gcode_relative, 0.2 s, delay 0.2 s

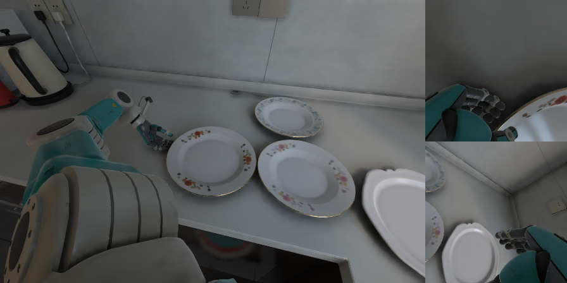R 395 46 290, 0 0 -100, 100 0 0, 63, tips 10 -8 81, 14 69 82, 3 70 83, -8 70 80, -19 69 68. L 181 456 32, 69 -69 -21, 15 -15 98, 19, tips 9 -16 82, 14 -46 83, 3 -45 83, -8 -46 80, -18 -48 72. Head 58 45. Camera 90 72 395, 37 60 -71, 85 -53 0

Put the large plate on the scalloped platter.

T2 G91 G1 X0.4 Y-0.3 Z0.0 A0.0 B0.0 C0.0 S21.7
T2 M100 (middle) 0.1 -3.0 -0.5
